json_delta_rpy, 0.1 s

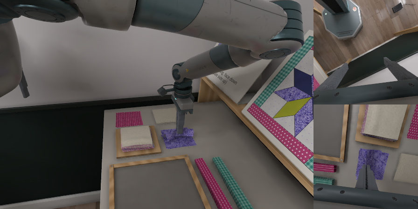R 480 -430 64, 0 0 -100, 94 35 0, 2. L 443 276 194, 0 0 -100, 0 100 0, 128. Base. Camera -222 -438 598, 85 13 -51, 15 -99 1

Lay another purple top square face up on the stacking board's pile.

{"right": {"position": {"x": 4.0, "y": 0.4, "z": 14.6}, "grip": 0.04}}
